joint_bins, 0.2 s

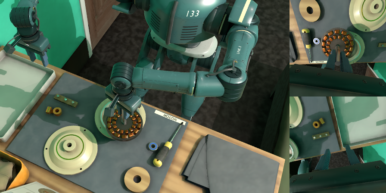R joints 90 78 -78 106 -86 101 -151, 402 -406 191, 0 1 -100, -1 -100 -1, 44. L joints 101 8 -94 81 -79 89 -122, 462 -28 181, 0 0 -100, -25 -97 0, 14. Torso joints 330. Base. Camera 938 228 1104, -51 -20 -83, -42 91 4

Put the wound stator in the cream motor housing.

137 128 118 128 129 126 128 103 128 119 128 138 128 124 147 0 128 128 128 128
